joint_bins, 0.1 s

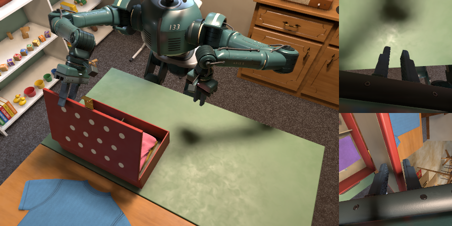R joints 108 26 -83 84 -116 85 -28, 627 -120 294, 71 -6 -70, 70 -6 72, 28. L joints 116 67 -94 127 107 -98 39, 349 259 171, 7 -1 -100, -36 -93 -2, 21. Torso joints 285. Base. Camera 995 417 946, -56 -25 -79, -39 92 -1

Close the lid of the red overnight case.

128 131 128 137 128 131 134 62 128 128 128 128 128 128 128 48 128 128 128 128
